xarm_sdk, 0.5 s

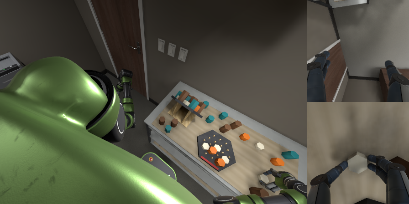R 484 -535 36, 0 0 -100, -100 2 0, 46, tips 0 -32 146, 12 31 146, -12 31 146. L 389 621 88, 15 19 -97, -98 18 -11, 126, tips 0 75 145, 12 -74 147, -12 -74 147. Base. Camera 88 44 849, 43 34 -84, 62 -78 0
right.set_servo_cartesian([483.8, -534.9, 36.3, 180.0, 0.0, -91.0])
right.set_gripper_position(307)
right.move_thumb(0.0, -31.8, 145.8)
right.move_index(11.5, 31.0, 146.4)
right.move_middle(-11.5, 30.7, 146.4)
left.set_servo_cartesian([389.0, 621.0, 87.7, -173.4, 12.1, -99.0])
left.set_gripper_position(850)
left.move_thumb(0.0, 75.2, 145.4)
left.move_index(11.5, -74.1, 146.5)
left.move_middle(-11.5, -74.1, 146.5)
base.move(0.0, 0.0, 0.0)

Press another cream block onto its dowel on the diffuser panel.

right.set_servo_cartesian([485.3, -526.1, 58.2, 179.9, 0.0, -90.2])
right.set_gripper_position(160)
right.move_thumb(0.0, -8.3, 137.5)
right.move_index(11.5, 13.4, 142.2)
right.move_middle(-11.5, 13.1, 142.2)
left.set_servo_cartesian([389.1, 621.1, 87.7, -173.4, 12.1, -99.0])
base.move(-0.1, 0.0, 0.0)
